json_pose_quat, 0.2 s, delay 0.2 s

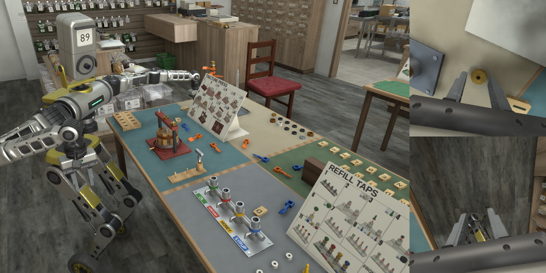R 326 -419 182, 0 0 -100, -62 -79 0, 38. L 372 737 32, 9 14 -99, -53 -83 -17, 41. Base. Camera 960 -1083 817, -25 84 -48, 96 29 0
{"right": {"position": [0.326, -0.419, 0.182], "rotation": [0.002, 0.945, -0.327, 0.001], "gripper": 0.038}, "left": {"position": [0.372, 0.737, 0.032], "rotation": [0.081, -0.957, 0.278, -0.021], "gripper": 0.041}, "base": [0.000, 0.000, 0.000]}

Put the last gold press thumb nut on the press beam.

{"left": {"position": [0.372, 0.737, 0.021], "rotation": [0.081, -0.957, 0.278, -0.022]}}
